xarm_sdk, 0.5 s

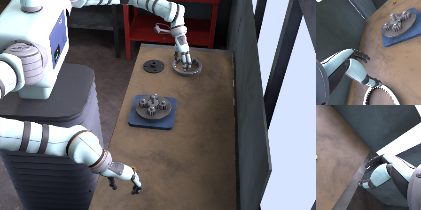R 365 -475 990, 0 0 -100, 99 -11 0, 41, tips 13 12 104, 20 66 105, 5 66 106. L 520 164 956, 0 0 -100, -49 87 0, 66, tips 13 0 105, 20 -79 106, 5 -79 105. Camera 484 -1050 1822, -4 74 -67, 100 5 0
right.set_servo_cartesian([365.2, -475.3, 990.5, 180.0, 0.0, 83.9])
right.set_gripper_position(433)
right.move_thumb(12.7, 12.5, 104.5)
right.move_index(20.4, 66.2, 105.4)
right.move_middle(5.3, 66.0, 105.5)
left.set_servo_cartesian([519.7, 163.9, 955.7, -179.8, 0.0, -150.5])
left.set_gripper_position(701)
left.move_thumb(12.8, 0.2, 104.6)
left.move_index(20.3, -78.8, 105.6)
left.move_middle(4.9, -78.9, 105.3)

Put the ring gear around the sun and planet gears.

right.set_servo_cartesian([365.2, -475.1, 990.5, 180.0, 0.0, 83.9])
right.set_gripper_position(434)
right.move_thumb(12.5, 12.4, 104.5)
right.move_index(20.1, 66.5, 105.3)
right.move_middle(5.3, 65.9, 105.5)
left.set_servo_cartesian([547.3, 251.2, 928.0, -179.9, 0.2, -141.2])
left.move_index(20.3, -79.0, 105.6)
left.move_middle(4.9, -79.1, 105.3)
